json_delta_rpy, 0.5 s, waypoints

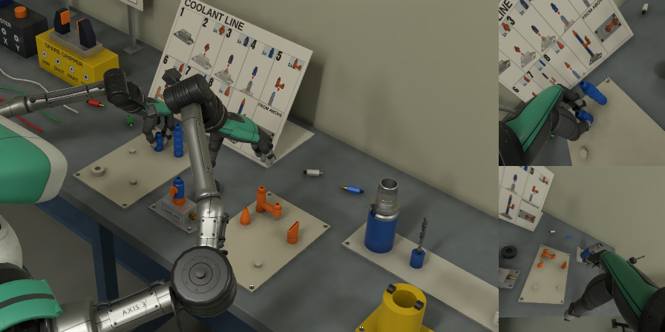R 558 -6 277, 0 0 -100, 100 0 0, 96, tips 15 -12 123, 21 106 124, 4 106 125, -13 107 122, -28 104 102. L 594 425 36, 0 1 -100, -97 -26 0, 14, tips 15 -30 124, 24 -59 125, 5 -60 125, -10 -41 57, -22 -41 51. Camera -70 -1083 1249, 41 67 -62, 86 -50 3

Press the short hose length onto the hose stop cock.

{"right": {"position": {"x": -0.1, "y": -0.1, "z": 0.1}}, "left": {"position": {"x": -0.3, "y": 0.1, "z": 35.0}, "grip": 0.00, "thumb": {"thumb_x": 5.0, "thumb_y": -35.2, "thumb_z": -16.1}, "index": {"index_x": -3.0, "index_y": 19.3, "index_z": -8.1}, "middle": {"middle_x": 0.7, "middle_y": 17.1, "middle_z": -8.0}, "ring": {"ring_x": 0.0, "ring_y": -2.0, "ring_z": -1.0}, "little": {"little_x": 0.3, "little_y": -0.2, "little_z": -0.1}}}
